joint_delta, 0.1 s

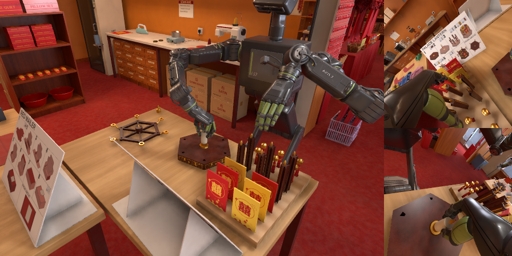R joints 88 25 -101 75 128 -70 -83, 472 -52 71, 1 0 -100, -54 84 -1, 19, tips 14 29 124, 25 63 126, 7 63 125, -10 41 58, -21 41 52. L joints 72 52 -47 123 62 -101 56, 459 219 238, 0 0 -100, -100 0 0, 96, tips 15 12 123, 21 -106 124, 4 -106 125, -13 -107 122, -28 -104 102. Torso joints 407. Base. Camera 1169 531 626, -63 -59 -50, -68 73 0

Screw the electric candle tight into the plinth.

R533574460628448682744485t507537483i496479492m499483492r499501498l500500499 L507497502496505494498500 T496 B500500500
